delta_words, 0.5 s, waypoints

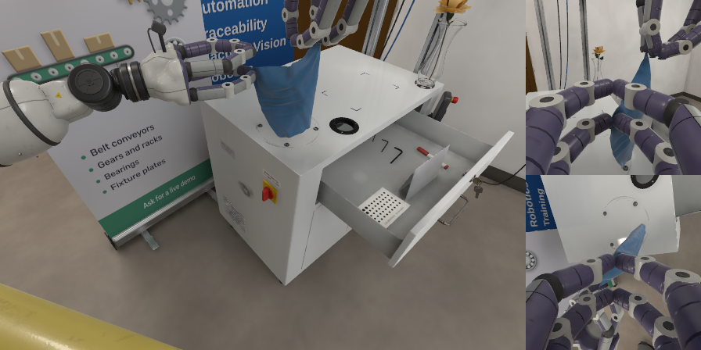R 95 201 624, -20 89 40, 40 45 -80, 0, tips 30 -8 235, 29 14 236, -29 8 236, -29 -11 235. L -42 288 668, 94 -1 35, 35 1 -94, 0, tips 29 8 235, 29 -11 236, -29 -13 236, -29 11 236. Camera 1397, 0 71 70, 100 0 0

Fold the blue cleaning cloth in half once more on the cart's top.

R left 4 down 5 away 5 tipnear 2 cw 18 tipleft 11t500516493i500476489m500477489r500522489 L left 6 up 20 away 37 tipnear 2 cw 6 tipleft 6t500485492i500523489m500524489r500475488
